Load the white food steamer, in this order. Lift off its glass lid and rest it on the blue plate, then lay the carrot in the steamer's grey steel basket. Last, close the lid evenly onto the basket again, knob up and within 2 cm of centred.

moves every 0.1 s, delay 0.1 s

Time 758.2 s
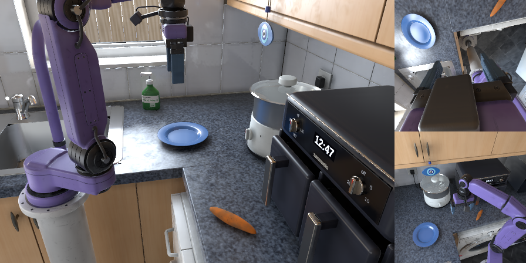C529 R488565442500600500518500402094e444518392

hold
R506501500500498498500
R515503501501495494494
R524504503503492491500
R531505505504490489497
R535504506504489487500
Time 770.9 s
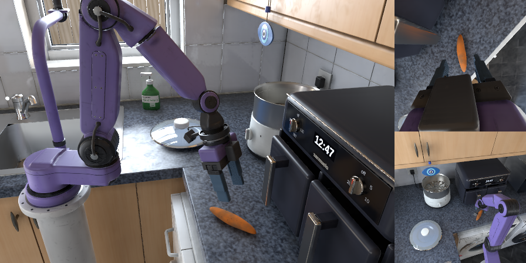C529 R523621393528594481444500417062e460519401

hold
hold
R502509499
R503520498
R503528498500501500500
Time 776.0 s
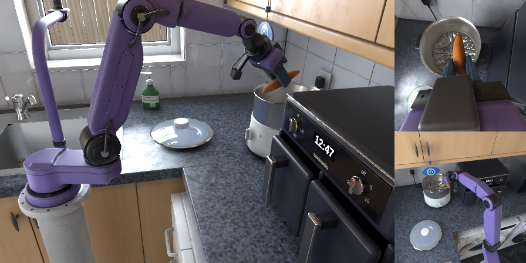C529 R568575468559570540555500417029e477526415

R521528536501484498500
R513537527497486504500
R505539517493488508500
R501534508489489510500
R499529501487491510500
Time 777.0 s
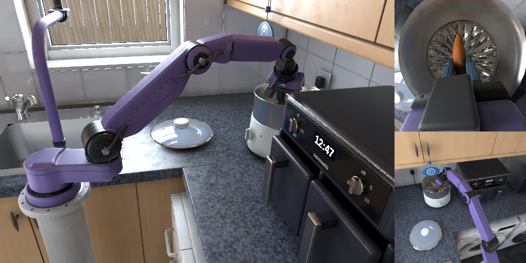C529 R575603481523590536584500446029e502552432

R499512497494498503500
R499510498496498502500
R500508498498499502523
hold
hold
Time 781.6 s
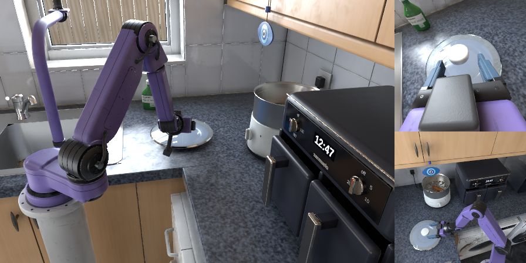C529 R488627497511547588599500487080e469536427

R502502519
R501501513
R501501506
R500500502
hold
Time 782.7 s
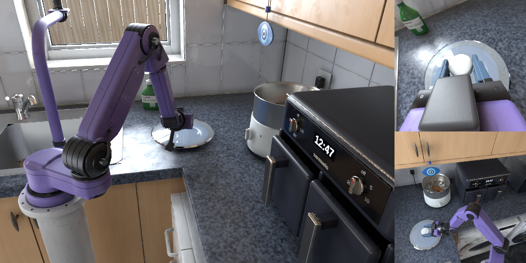C529 R489628505511547587599500487055e469539433

R500499500500500500490
R500489500500500500490
R500478500
R500473501
R499476500
R500485500
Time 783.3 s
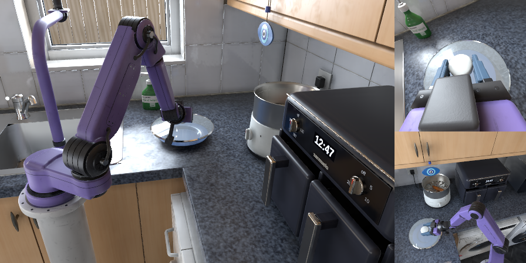C529 R489621505511548587599500487055e467534429

R500495500
hold
hold
R508489499500504500500
R517477498500510500500
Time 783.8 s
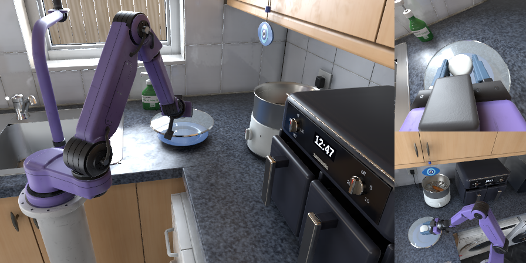C529 R489617505512547587599500486055e465532426

R525466497501514500500
R529458496501515500500
R531454494500515500500
R532453493500515500500
R534455492501514500500
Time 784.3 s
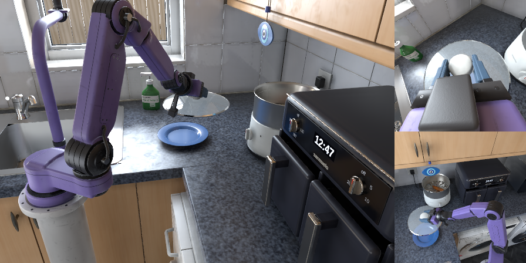C529 R506593502537548580591500458055e458522413

R535458491501513499500
R540462487500513499500
R544468483500513500500
R548476480501512500500
R552484478501511499500e514509495
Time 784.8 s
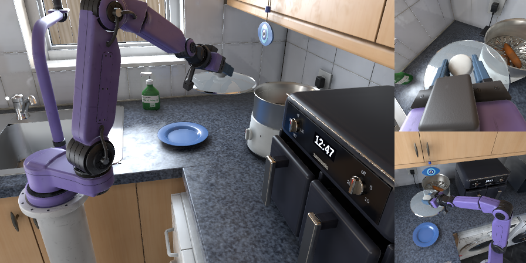C529 R526575495554548569579500439055e457520407

R554491476501510499500e518514496
R553496476500509500500
R553501477500508500500
R554505480501506500500
R552507486500504499500
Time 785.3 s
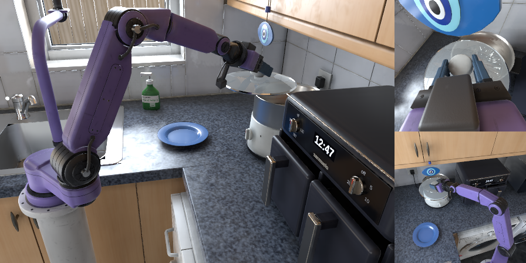C529 R558573481566548558566501425055e470530407

R547508494500501499500
R539508503500498500500
R531507508500497499500
R520508511500497499500
R511511509
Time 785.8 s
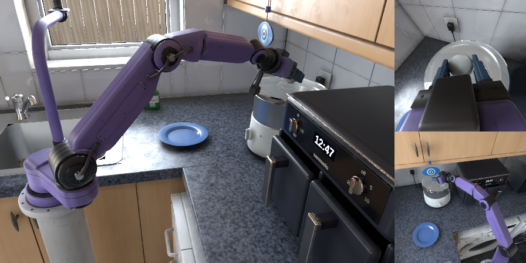C529 R578578483565547560568500427055e485543412

R505510505
R502508502500500500525
R500505500
hold
hold
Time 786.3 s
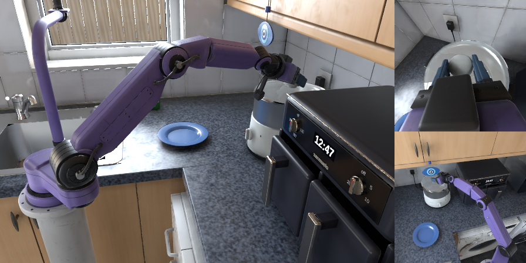C529 R579581484564547560568500427081e487546413

hold
hold
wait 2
R491495492500499500500
R481487482e482482483
R475475476500498500500e476469478
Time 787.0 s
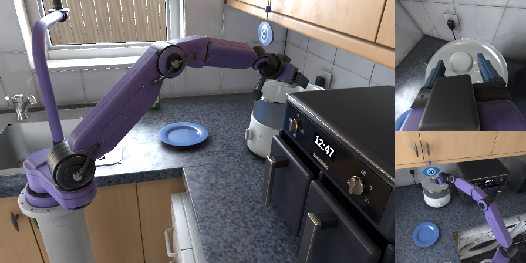C529 R577580481564547560569500427080e485545411

R472468475498497502500e474464478
R469468471496496504500e472465477
R467474469495495505500e471472477
R467489470494496505500e473479479
R469504472494497505500e476484483
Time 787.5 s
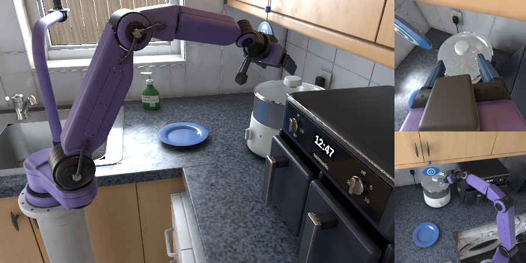C529 R560565466557554562573500432080e470528399

R474504477495497505500
R481499484496498504500
R490498491
hold
hold
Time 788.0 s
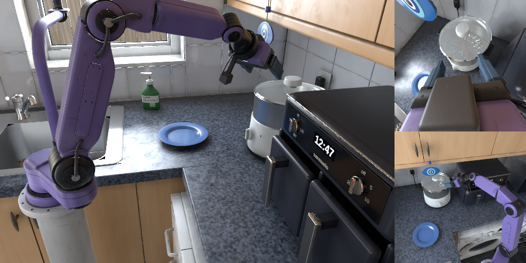C529 R549566457552561560575500434080e460522392

hold
hold
hold
hold
hold
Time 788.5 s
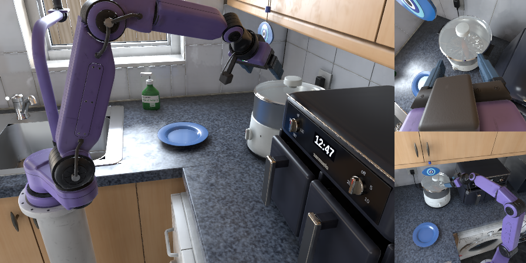C529 R549566457552562559575500434080e460522392

hold
hold
hold
hold
hold
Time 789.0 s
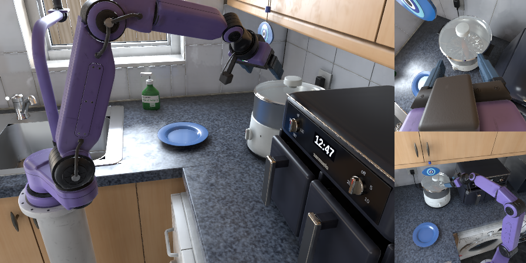C529 R549566457552562559575500434080e460522392

done
